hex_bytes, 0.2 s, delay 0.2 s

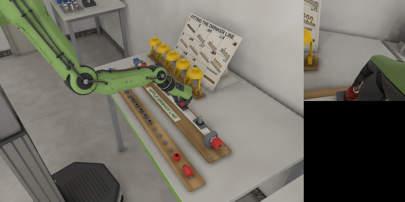R 91 690 826, 2 97 23, 99 0 -10, 11, tips 14 28 124, 15 65 125, 7 45 62, -10 43 56. Base. Camera 786, -4 63 77, 100 7 0

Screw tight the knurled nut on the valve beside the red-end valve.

7F68018007C690F8A3FFF800800800800800800800800800800800800800800800
